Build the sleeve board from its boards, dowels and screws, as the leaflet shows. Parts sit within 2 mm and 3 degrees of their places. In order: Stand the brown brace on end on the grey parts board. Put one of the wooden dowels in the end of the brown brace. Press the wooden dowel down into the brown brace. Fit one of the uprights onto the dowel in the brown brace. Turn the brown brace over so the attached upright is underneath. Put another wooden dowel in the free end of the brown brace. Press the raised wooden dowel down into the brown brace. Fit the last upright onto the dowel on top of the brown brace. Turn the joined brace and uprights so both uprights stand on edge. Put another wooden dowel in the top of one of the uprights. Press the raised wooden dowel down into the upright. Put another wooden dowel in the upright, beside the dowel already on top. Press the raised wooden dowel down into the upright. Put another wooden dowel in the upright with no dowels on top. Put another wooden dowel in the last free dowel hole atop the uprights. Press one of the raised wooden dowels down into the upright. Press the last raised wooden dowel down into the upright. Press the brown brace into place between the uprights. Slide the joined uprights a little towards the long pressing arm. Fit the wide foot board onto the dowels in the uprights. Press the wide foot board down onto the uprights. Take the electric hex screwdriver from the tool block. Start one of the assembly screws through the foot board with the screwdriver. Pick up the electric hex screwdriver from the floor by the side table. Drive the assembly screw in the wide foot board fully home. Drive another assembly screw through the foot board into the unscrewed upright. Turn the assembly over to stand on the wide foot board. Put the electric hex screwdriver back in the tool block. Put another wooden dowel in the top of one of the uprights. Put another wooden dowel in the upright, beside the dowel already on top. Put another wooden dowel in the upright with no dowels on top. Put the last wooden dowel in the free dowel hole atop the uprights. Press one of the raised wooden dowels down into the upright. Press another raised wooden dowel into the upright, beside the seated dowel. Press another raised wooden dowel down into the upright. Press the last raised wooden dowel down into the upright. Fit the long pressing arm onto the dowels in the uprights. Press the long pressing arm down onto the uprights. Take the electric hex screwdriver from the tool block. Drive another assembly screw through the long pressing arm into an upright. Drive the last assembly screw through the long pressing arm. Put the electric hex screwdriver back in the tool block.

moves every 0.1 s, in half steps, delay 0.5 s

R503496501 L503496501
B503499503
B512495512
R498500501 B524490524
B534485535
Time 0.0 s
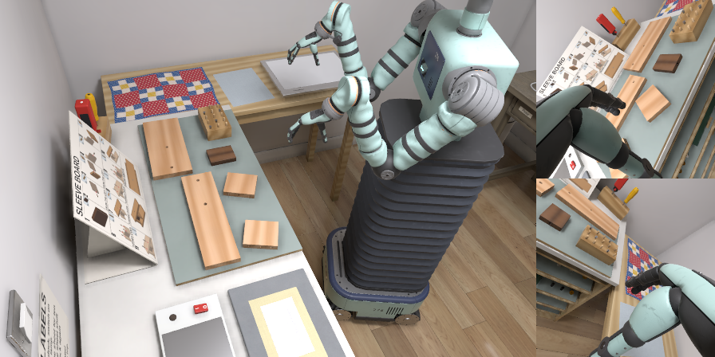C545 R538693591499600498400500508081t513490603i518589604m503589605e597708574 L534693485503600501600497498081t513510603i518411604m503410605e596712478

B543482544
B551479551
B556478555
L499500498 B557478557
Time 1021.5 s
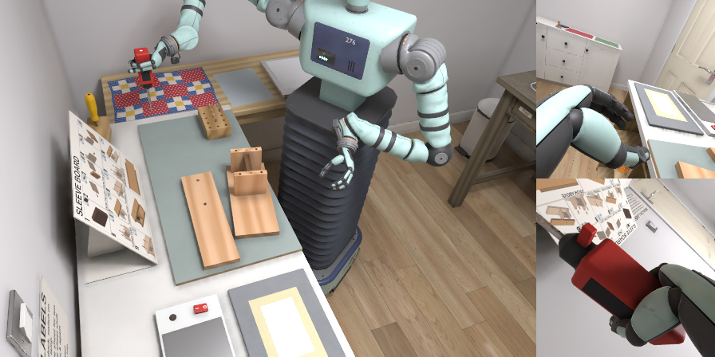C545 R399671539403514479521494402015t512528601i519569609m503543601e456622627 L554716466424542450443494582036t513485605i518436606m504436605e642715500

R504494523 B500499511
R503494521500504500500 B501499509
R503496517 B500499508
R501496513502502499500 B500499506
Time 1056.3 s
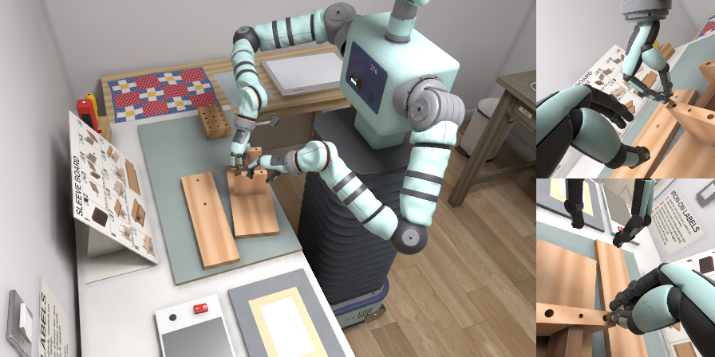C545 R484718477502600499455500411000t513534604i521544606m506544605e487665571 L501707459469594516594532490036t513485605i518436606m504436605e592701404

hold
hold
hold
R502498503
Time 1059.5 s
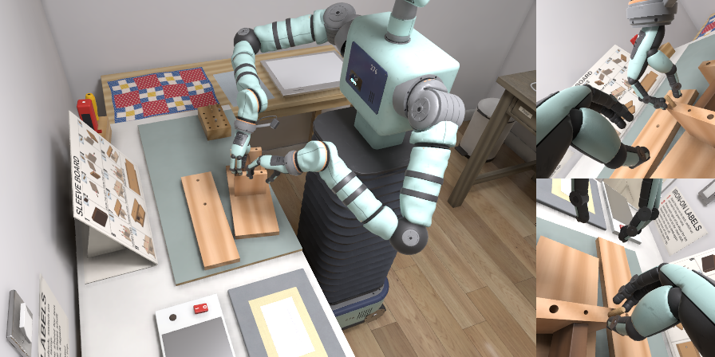C545 R484720477502600499455500411018t513524605i520555605m505555605e488666571 L501707459469594516594532490036t513485605i518436606m504436605e592701404

R501476506
R493468527
R485466550
R479478570
R474494582
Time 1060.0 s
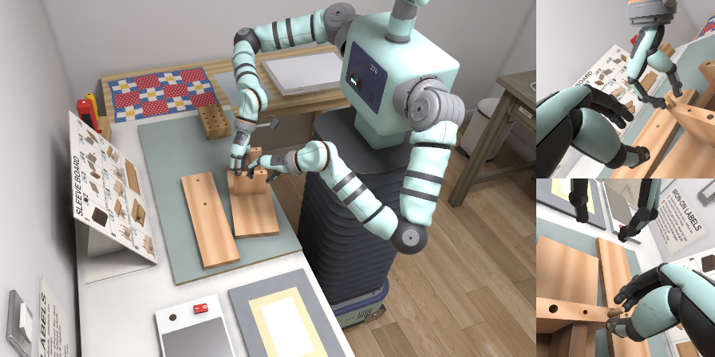C545 R484718477502600499455500411018t513524605i520555605m505554605e487665571 L501707459469594516594532490036t513485605i518436606m504436605e591701404

R473498585
R474496587
R476496586
R475498584
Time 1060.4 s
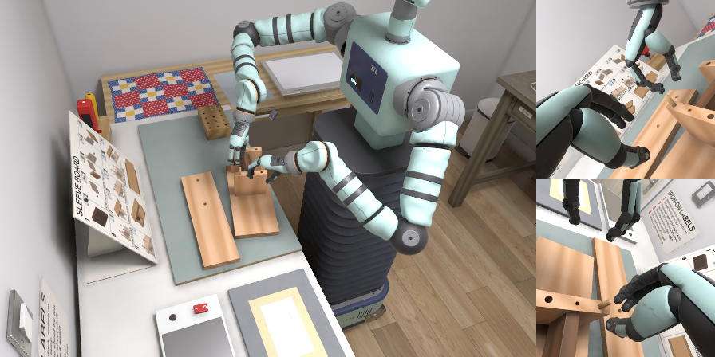C545 R481713487501600498455499411018t513524605i520555605m505554605e488660581 L501707459469594516594532490036t513485605i518436606m504436605e592701404

R474500582
R474500582
R474498582
R477498583
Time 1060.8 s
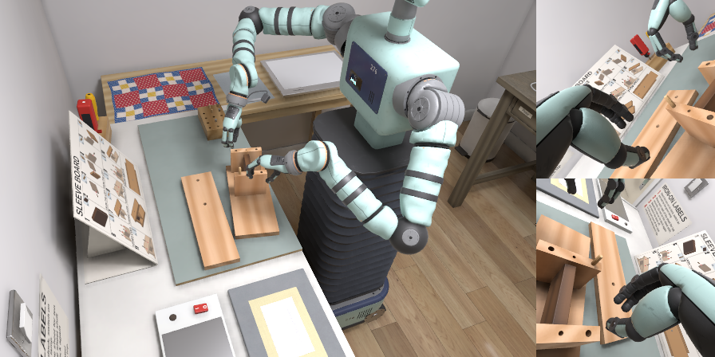C545 R475713504501600498455499411018t513524605i520555605m505554605e493655599 L501707459469594516594532490036t513485605i518436606m504436605e592701404

R476504581
R474512582
R476518581
R479524579
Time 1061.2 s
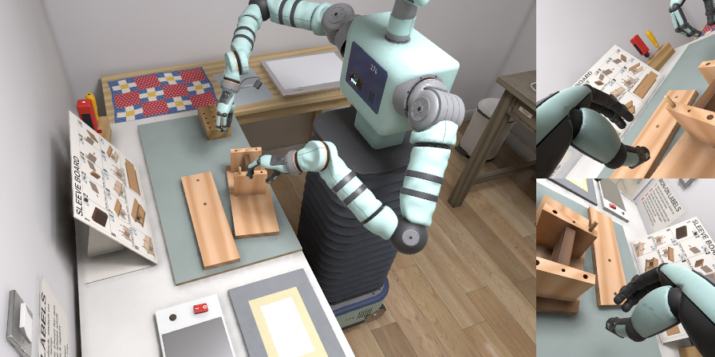C545 R469713523502600498455499411018t513524605i520555605m505554605e501649613 L501707459469594516594532490036t513485605i518436606m504436605e592701404

R480526577
R479526575
R480524577
R480526577
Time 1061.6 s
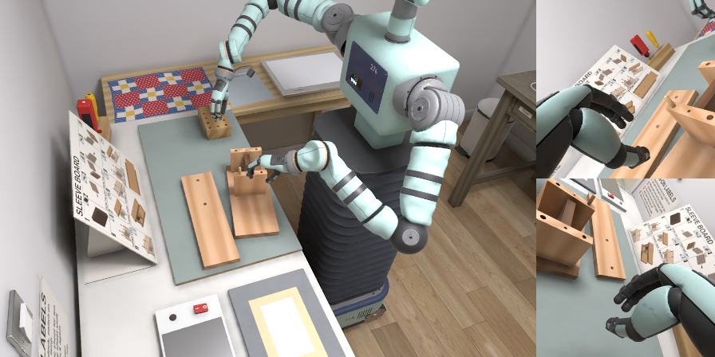C545 R463716543502600498455499411018t513524605i520555605m505554605e509644621 L501707459469594516594532490036t513485605i518436606m504436605e591701404

R481534571
R484540560
R489532541
R494522522
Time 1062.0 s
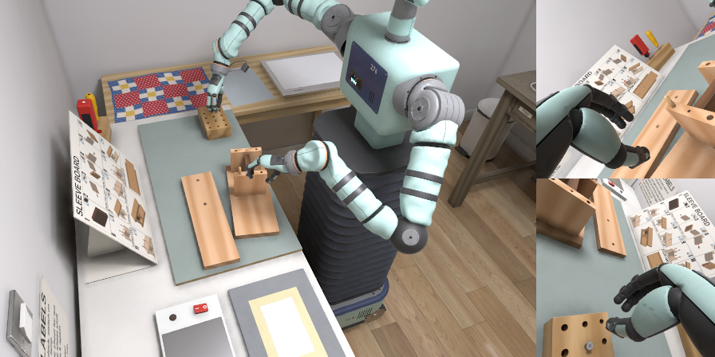C545 R458722558502600498455499411018t513524605i520555605m505554605e515645626 L501707459469594516594532490036t513485605i518436606m504436605e591701404

R498512508
R501508502
R502508499
R503512498
